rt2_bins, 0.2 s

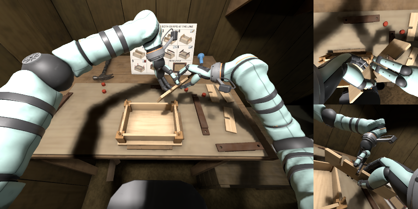R 489 -89 183, 4 55 -83, 64 62 45, 13, tips 13 26 105, 20 52 106, 5 50 105. L 468 -61 188, -64 -64 -42, -30 -30 91, 38, tips 14 -14 105, 20 -65 105, 6 -65 105. Base. Head 1 42. Camera 154 0 462, 63 1 -77, 1 -100 0

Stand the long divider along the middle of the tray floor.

0 128 128 128 128 128 128 255 128 130 128 128 125 128 128 126 128 128 128 128 128 128 128 180 128 128 128 128 128 128 128 128 128 128 128 128 128 128
